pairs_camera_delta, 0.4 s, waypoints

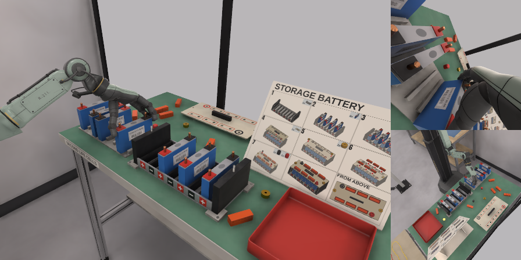R -219 -15 952, 37 92 13, 63 -35 69, 115, tips 22 -27 140, 29 137 143, 6 135 145, -16 129 144. Base. Camera 1414, 2 -87 -49

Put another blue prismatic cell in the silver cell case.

position x=+1 y=-10 z=-5 rotation rx=-0.1 ry=+0.3 rz=+0.0 thumb thumb_x=-6 thumb_y=+23 thumb_z=+6 index index_x=-2 index_y=-30 index_z=+8 middle middle_x=+0 middle_y=-18 middle_z=+3 ring ring_x=+0 ring_y=+0 ring_z=+0 | base forward=+0 left=+0 turn_left=+0.0
